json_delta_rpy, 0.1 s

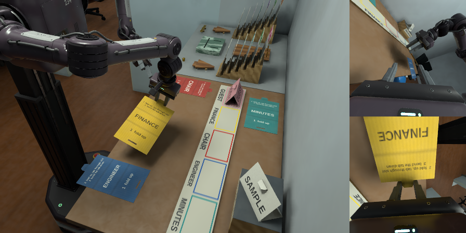R 439 85 126, -26 19 -95, -96 8 28, 31. L 307 239 150, 60 -77 -20, -30 -45 84, 56. Base. Camera 765 -692 783, -24 71 -66, 94 33 0

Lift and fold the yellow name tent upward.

{"right": {"position": {"x": 11.4, "y": -1.4, "z": 3.2}, "rotation": {"roll": 0.7, "pitch": 0.6, "yaw": -4.1}, "grip": 0.00}, "left": {"position": {"x": 1.8, "y": -13.9, "z": 0.1}, "rotation": {"roll": 0.0, "pitch": 0.0, "yaw": 1.9}}}
